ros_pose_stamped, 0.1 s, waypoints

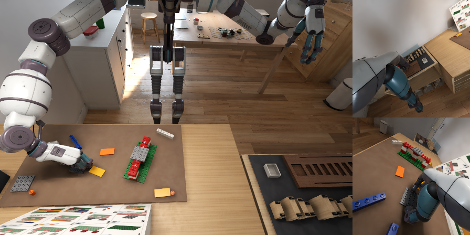R 770 -416 19, -5 3 -100, 17 98 2, 37, tips 23 19 142, 23 98 143, 9 55 93. L 454 545 411, 0 0 -100, -100 0 0, 119, tips 21 13 152, 30 -130 154, 6 -130 154. Base. Camera 1140 -51 748, -66 9 -74, 6 100 6
right_pose: {position: {x: 0.7703, y: -0.4155, z: 0.0191}, orientation: {x: -0.088, y: -0.996, z: -0.012, w: 0.024}}
right_gripper: {position: 0.0369}
right_thumb: {thumb_x: 0.0230, thumb_y: 0.0188, thumb_z: 0.1416}
right_index: {index_x: 0.0226, index_y: 0.0976, index_z: 0.1432}
right_middle: {middle_x: 0.0087, middle_y: 0.0547, middle_z: 0.0926}
left_pose: {position: {x: 0.4539, y: 0.5446, z: 0.4114}, orientation: {x: 0.707, y: -0.707, z: 0.001, w: 0.000}}
left_gripper: {position: 0.1190}
left_thumb: {thumb_x: 0.0214, thumb_y: 0.0135, thumb_z: 0.1519}
left_index: {index_x: 0.0299, index_y: -0.1296, index_z: 0.1536}
left_middle: {middle_x: 0.0057, middle_y: -0.1301, middle_z: 0.1545}
base: {forward: 0.0000, left: 0.0000, turn_left: 0.000}

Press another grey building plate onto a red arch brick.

right_pose: {position: {x: 0.7702, y: -0.4157, z: 0.0160}, orientation: {x: -0.087, y: -0.996, z: -0.015, w: 0.025}}
right_gripper: {position: 0.0290}
right_thumb: {thumb_x: 0.0239, thumb_y: 0.0239, thumb_z: 0.1336}
right_index: {index_x: 0.0239, index_y: 0.0913, index_z: 0.1349}
right_middle: {middle_x: 0.0086, middle_y: 0.0543, middle_z: 0.0927}
left_pose: {position: {x: 0.4554, y: 0.5443, z: 0.4112}, orientation: {x: 0.707, y: -0.707, z: 0.000, w: 0.000}}
base: {forward: -0.0004, left: -0.0007, turn_left: 0.000}
